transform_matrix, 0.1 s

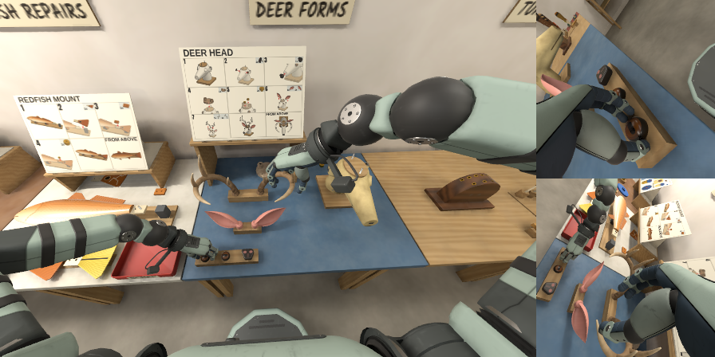R 388 -61 373, 0 0 -100, 42 91 0, 44, tips 13 11 105, 20 68 106, 5 68 105, -9 34 55. L 354 205 38, 0 0 -100, 0 100 0, 36, tips 13 -15 104, 20 -63 105, 5 -64 105, -8 -34 56. Base. Head -3 48. Camera 132 -3 687, 66 -4 -75, -5 -100 0
right matrix: -0.905 0.424 -0.002 0.388 0.424 0.905 -0.004 -0.061 0.000 -0.004 -1.000 0.373; gripper: 0.044; thumb: 0.013 0.011 0.105; index: 0.020 0.068 0.106; middle: 0.005 0.068 0.105; ring: -0.009 0.034 0.055
left matrix: -1.000 -0.002 -0.003 0.354 -0.002 1.000 -0.001 0.205 0.003 -0.001 -1.000 0.038; gripper: 0.036; thumb: 0.013 -0.015 0.104; index: 0.020 -0.063 0.105; middle: 0.005 -0.064 0.105; ring: -0.008 -0.034 0.056
base: 0.000 0.000 0.000
head: -0.054 0.841

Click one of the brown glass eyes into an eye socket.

right thumb: 0.013 0.011 0.104
left matrix: -1.000 -0.002 -0.002 0.354 -0.002 1.000 -0.002 0.206 0.002 -0.002 -1.000 0.038; gripper: 0.035; thumb: 0.013 -0.016 0.104; middle: 0.005 -0.062 0.105
